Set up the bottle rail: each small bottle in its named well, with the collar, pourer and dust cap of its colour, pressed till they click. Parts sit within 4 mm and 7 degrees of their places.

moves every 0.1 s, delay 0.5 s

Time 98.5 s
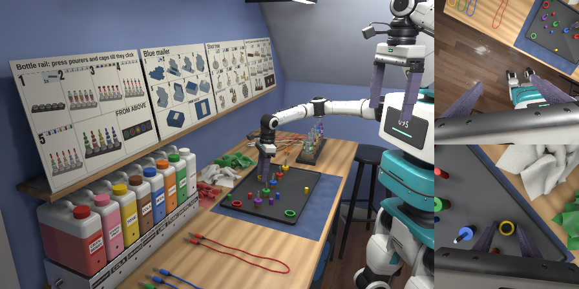C519 R550663592491600498480500598049e618589634 L613553466500600500488500599128e654521414

R500484501
R500482501
R500483500
R500490500
R500496500
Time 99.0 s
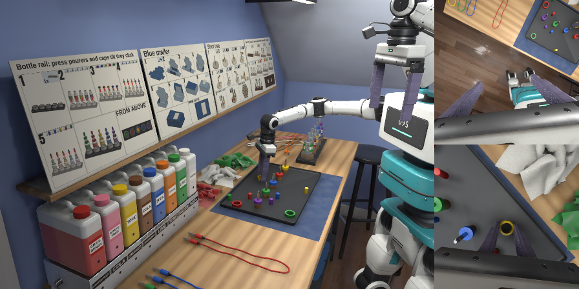C519 R550662592491600498480500598036e618589634 L613553466500600500488500599128e654521414

hold
hold
hold
R505497506500502500500
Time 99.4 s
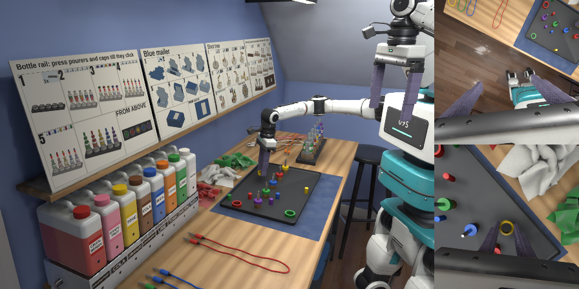C519 R550655593491600498480500598036e618586634 L613553466500600500488500599128e654521414

R511494512500504500500
R520489521500507500500e520491517
R528486529500510499500e529489522
R531483533500511499500e536489524
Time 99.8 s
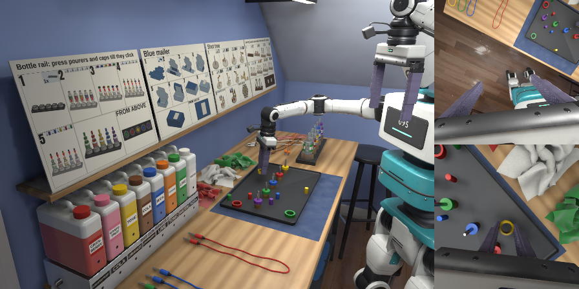C519 R550654593491600498480500598036e618586634 L613553466500600500488500599128e654521414

R532482535500512499500
R532482536500512499500
R532482536500512499500
R533482537500512500500
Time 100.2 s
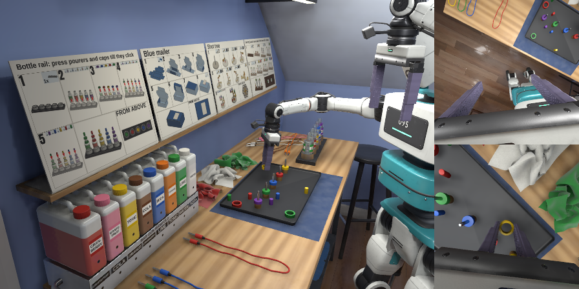C519 R558650602491600499491500600036e628583642 L613553466500600500488500599128e654521413

R534482536500512499500
R534481536500512499500
R534480536500512499500
R534481537500512499500
